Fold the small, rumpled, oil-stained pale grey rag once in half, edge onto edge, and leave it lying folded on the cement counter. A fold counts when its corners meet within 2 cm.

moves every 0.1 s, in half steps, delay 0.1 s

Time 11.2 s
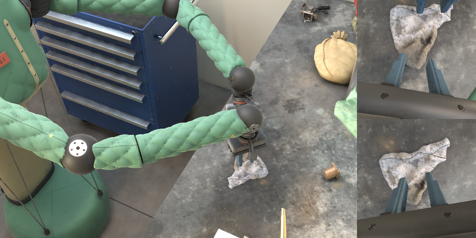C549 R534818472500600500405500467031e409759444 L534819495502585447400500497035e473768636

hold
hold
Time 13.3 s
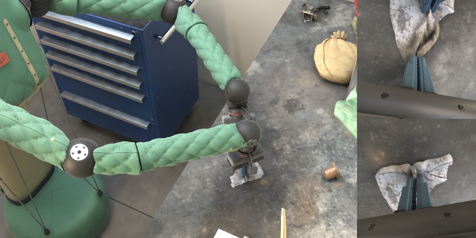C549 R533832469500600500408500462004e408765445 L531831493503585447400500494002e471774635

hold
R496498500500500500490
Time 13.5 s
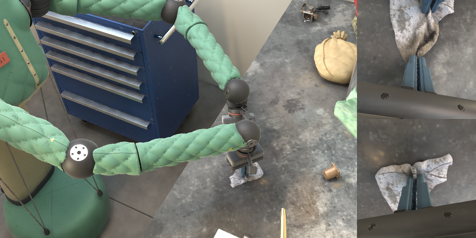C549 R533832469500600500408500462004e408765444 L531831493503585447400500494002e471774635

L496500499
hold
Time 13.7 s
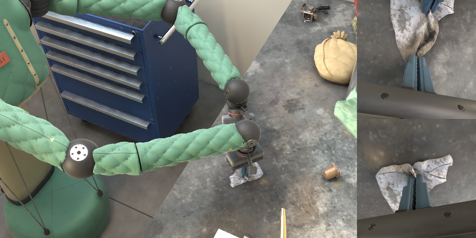C549 R533832469500600500408500462002e408765444 L531831493503585447400500494002e471774635

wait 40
L498498499500500500514
L500498500500500500526
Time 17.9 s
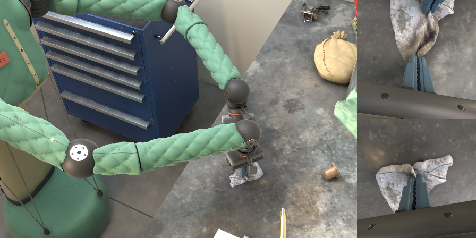C549 R533832469500600500408500462002e408765444 L531831493503585447400500494002e471774635

L502498501
L502494501500500500517
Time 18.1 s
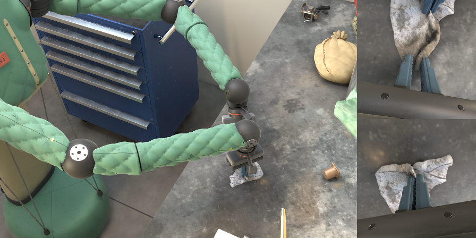C549 R533832469500600500408500462002e408765444 L531831493503585447400500494025e471774635

L503484499
L501472498
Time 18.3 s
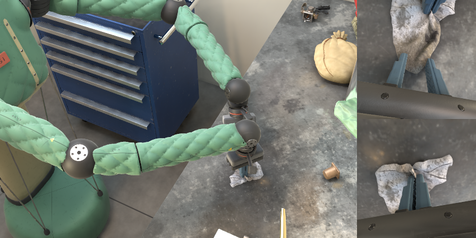C549 R533832469500600500408500462002e408765444 L532831493503585447400500494032e471774635

L499460497
L497458497
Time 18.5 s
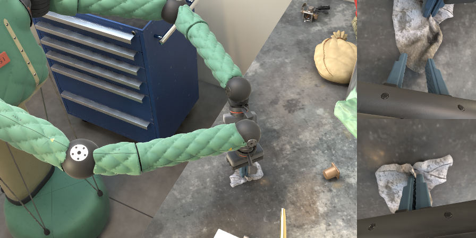C549 R533832469500600500408500462002e408765444 L532828493503585447400500494032e471773635

L497470497
hold
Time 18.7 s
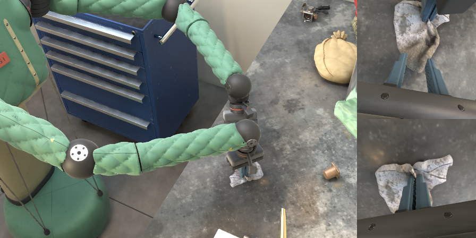C549 R533832469500600500408500462002e407765444 L532824493503585447400500494032e472772635

L496496499
hold
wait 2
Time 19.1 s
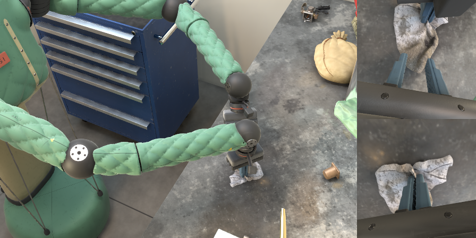C549 R533832469500600500408500462002e408765444 L532823493503585447400500494032e472771635

L496496499
hold
L496496499
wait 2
L492514493500500500497e502508477
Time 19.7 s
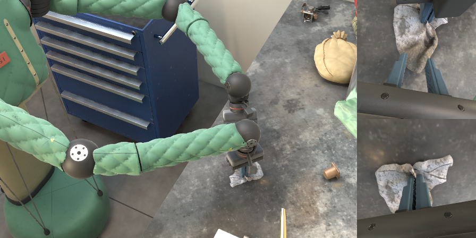C549 R533832469500600500408500462002e407765444 L532823493503585447400500494032e472771635

L489530489
L491536490500500500507
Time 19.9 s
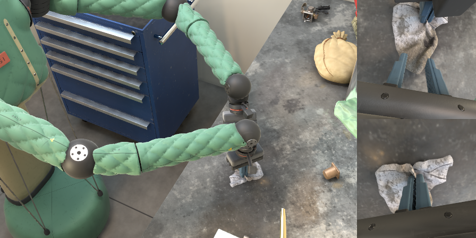C549 R533832469500600500408500462002e407765444 L531825492503584447400500494030e472771634

L495530496
L496516499
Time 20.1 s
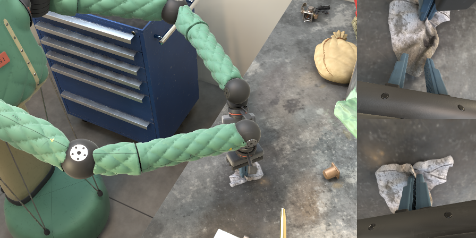C549 R533832469500600500408500462002e407765444 L531829491503585447400500494029e472773633

L496506499501500498491
L498500499
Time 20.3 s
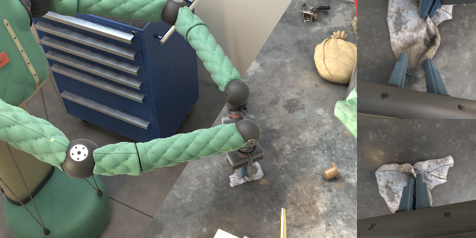C549 R533832469500600500408500462002e408765444 L531831491503584447400500494029e472774633

L501500498500500500490
L503500499500500500490
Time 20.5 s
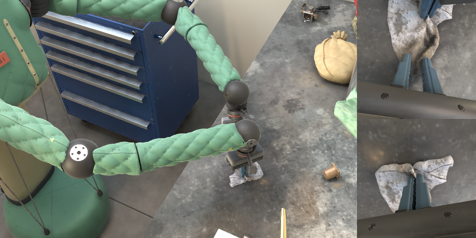C549 R533832469500600500408500462002e407765444 L531831491503584447400501494018e472774633

L500500500500500500491
L500500500502500501495
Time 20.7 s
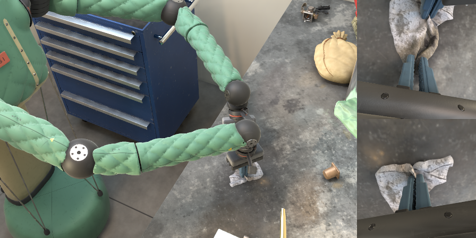C549 R533832469500600500408500462002e408765444 L531831491503584446400500494007e472774633

L500500500
L501500498
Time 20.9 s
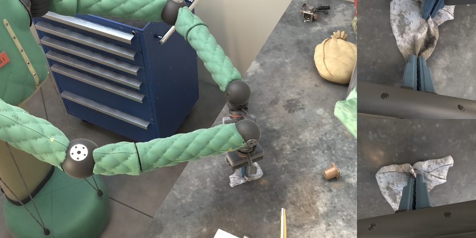C549 R533832469500600500408500462002e408765444 L532831491503585447400500494003e472774633

hold
hold
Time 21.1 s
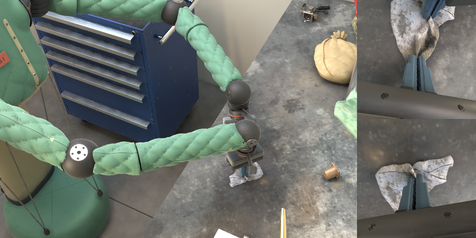C549 R533832469500600500408500462002e408765444 L532831491503585447400500494003e472774632

L498500499
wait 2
R475470510500514500500e498492495 L483472511501510498500
R450444520500528500500 L468446522501518498500
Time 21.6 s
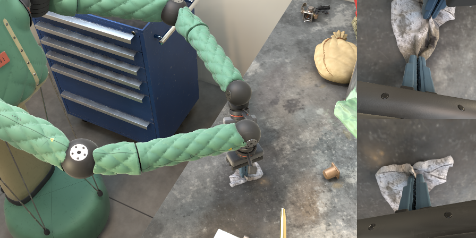C549 R533832469500600500408500462002e408765444 L532831491503585447400500494003e472774632

R431428525501534498500 L450428530500522500500
R419430534503536499500 L433432537500522500500
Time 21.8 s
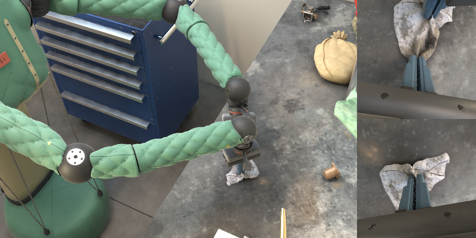C549 R529828471500600499404500471002e405764438 L530826493500585447400501500003e472772635

R410442541502536501500e469510456 L422444541500522500500e495482543
R403454547501536503500e472512462 L417456546500522500500
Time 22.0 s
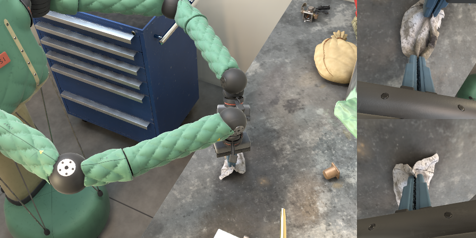C549 R521820474502600500401501483002e400765430 L523819497496585447400501508003e471770641

R399468552501536503500e467520464 L413466549500522500500
R402480551501532503500 L417476546499522502500
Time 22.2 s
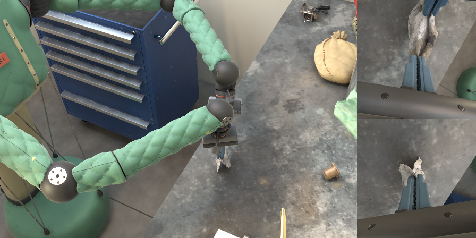C549 R511816479501600499400501496002e396765424 L515815502493585447401501516002e470767648

R432488532499522502500 L444486530
R472494513 L474494512
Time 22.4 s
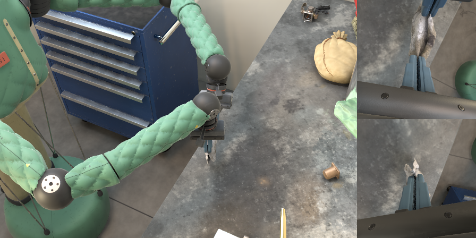C549 R501814484501600500400501507002e391768419 L506812507489585448403501523002e468766654

R496498500 L496498500502502501500
hold
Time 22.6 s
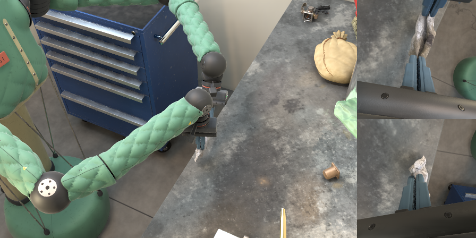C549 R497813485501600499401501511002e390769418 L503812508487584448403501525002e467766655

hold
hold
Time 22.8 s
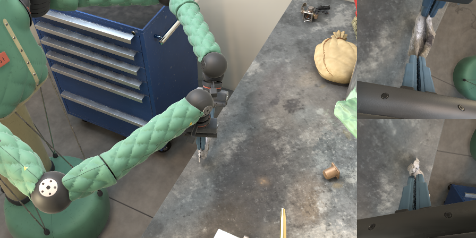C549 R498814486500600499401500511002e391769419 L504812508487585449403500526002e468766655

hold
R496494499 L496494500
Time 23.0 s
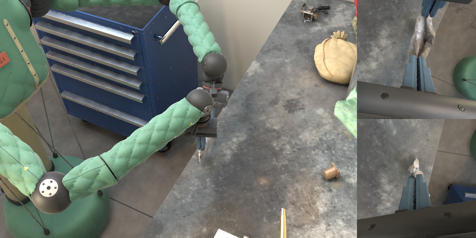C549 R498814486500600499401500511002e390769419 L504812508487585449403500526002e467766655

R496494499 L496496500
hold
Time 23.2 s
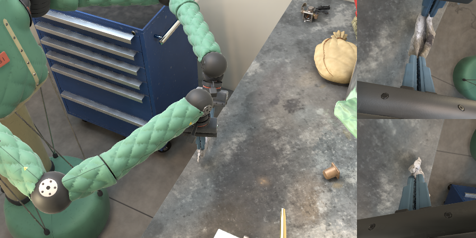C549 R498813486500600499401500511002e390769419 L503812508487585449403500526002e467766655

hold
hold
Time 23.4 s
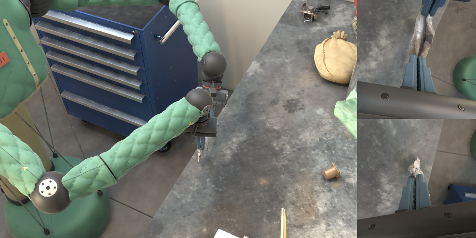C549 R498813486500600499401500511002e390769418 L503812508487585449403500526002e467766655

hold
hold
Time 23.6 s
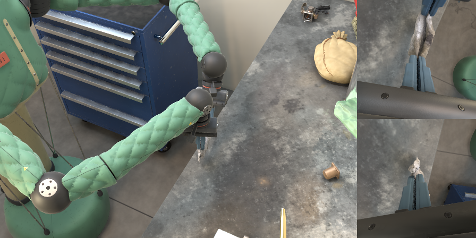C549 R498813486500600499401500511002e390769418 L503812508487585449403500526002e467766655

hold
hold
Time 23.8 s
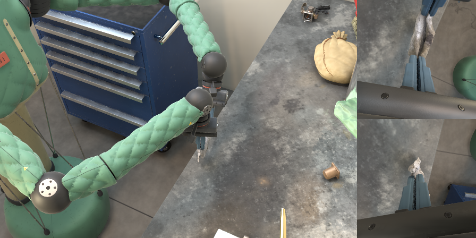C549 R498813486500600499401500511002e390769418 L503812508487585449403500526002e467766655

hold
hold
hold
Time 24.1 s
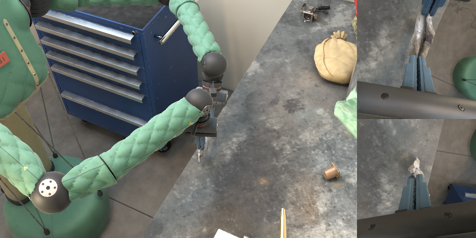C549 R498813486500600499401500511002e390769418 L503812508487585449403500526002e467766655

hold
R490498503500502500500 L492496504500502500500
R457502518500514500500 L465500519500508500500
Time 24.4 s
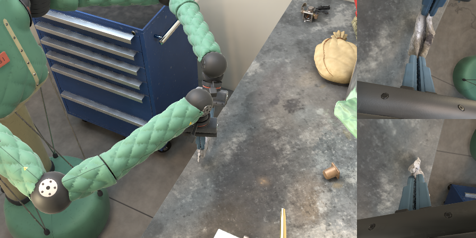C549 R497813486500600499401500511002e390769418 L503812508487585449403500526002e467766655

R423506535501528498500 L435506537500516500500
R407514544501534498500e470540484 L422514543500522500500
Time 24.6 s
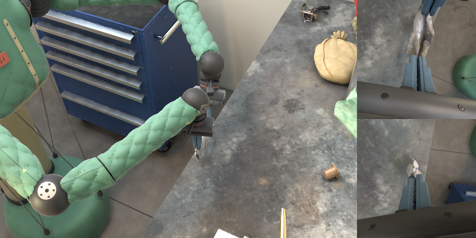C549 R492814488500600499402501518002e389770417 L499813511485585449404500529002e467766657

R411522543502536501500 L428522539500522500500
R428530537501536503500 L442532529500522500500
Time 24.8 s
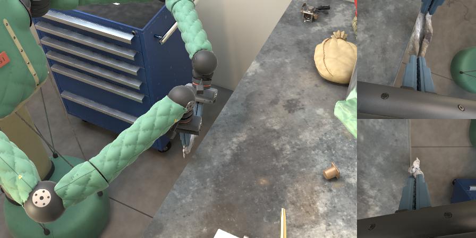C549 R483816493502600499405502530002e385774415 L491814515481585450407501537002e464766662

R442538529500534504500 L457538522502522501500
R474540514505526510500 L483542506504518508500e506516479
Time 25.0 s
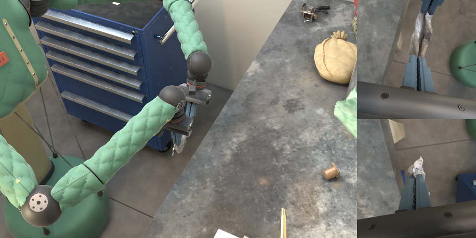C549 R476819496501600500409501542002e382779414 L486818518477585452410501544002e462767665

R499546497509522516500 L504542495508516514500e515520454
R526536482512518519500 L525534484511514517500e523522434
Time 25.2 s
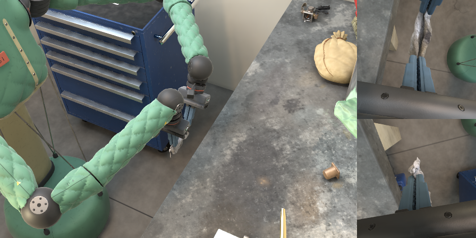C549 R474824497496600502413496550002e380783414 L484823519471584455413497549002e462769665

R541526475512516519500 L539524476513512516500
R554510469513514518500 L550514470513512516500
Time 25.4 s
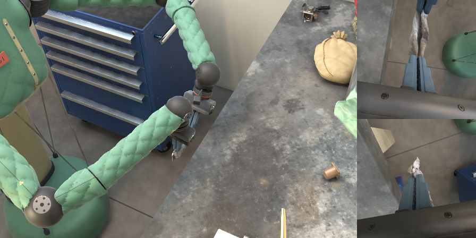C549 R477828495489599507417487555002e381785417 L488826517464584460416489553002e464770659

R560502465513516516500e538490540 L558506466511512515500
R563498464515516516500e543484544 L560500465511512515500
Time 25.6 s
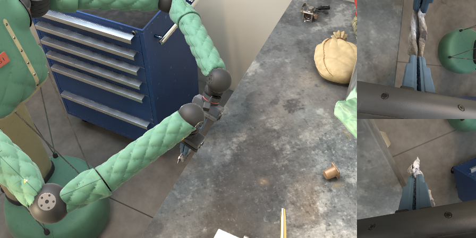C549 R484829492483598512421479558002e384786420 L494828514457583465419482556002e467772651

R565498465515516516500 L562498466511512515500
R561500469515514516500 L560498467511512515500
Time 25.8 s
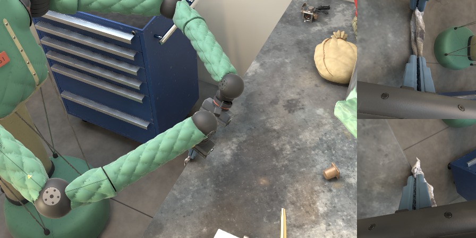C549 R491829488477596519426471561002e387784423 L501828510451582470423475559002e470772642

R557500468513514516500 L560494467511510515500
R552498468507514509500 L555496467507506509500
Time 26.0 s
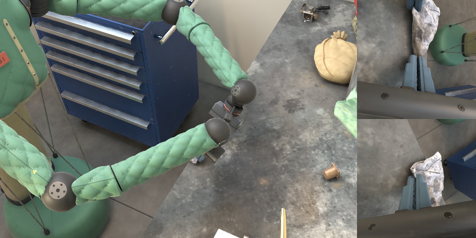C549 R497830485472593525432463563002e391783428 L507828507445580476427469561002e472772631

R550496470501516503500 L550496470e513494409
R543494476499516497500 L543498476
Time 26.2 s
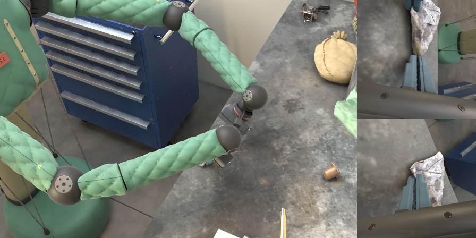C549 R503830482471591529436459565002e395781433 L513828503442578478430465562002e474772622

R536496479499514497500 L536496479
R520498486 L520498486
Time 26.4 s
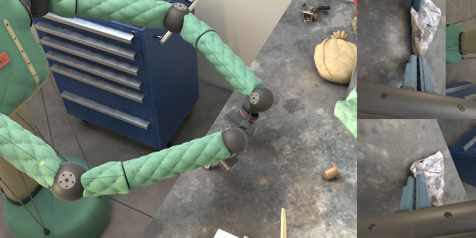C549 R508830480473591530440460569002e397779435 L518828501442578478429465562002e475771616

hold
hold
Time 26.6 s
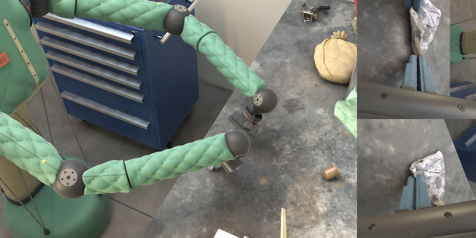C549 R510830478474592531441460570002e399778436 L520829500442579478429465562002e475771613

hold
hold
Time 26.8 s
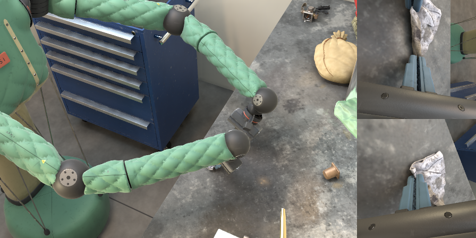C549 R510830478474592530441460570002e399778436 L520829500442579478429465561002e475771613

R496496499
L498498499
R499498497 L500500500
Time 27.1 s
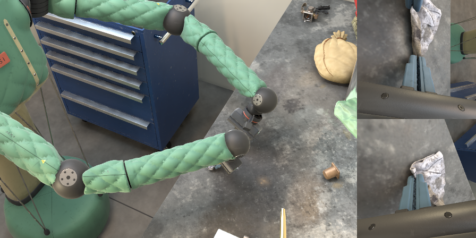C549 R510830478474592530441460570002e399778436 L520829500442579478429465561002e475771613

hold
hold
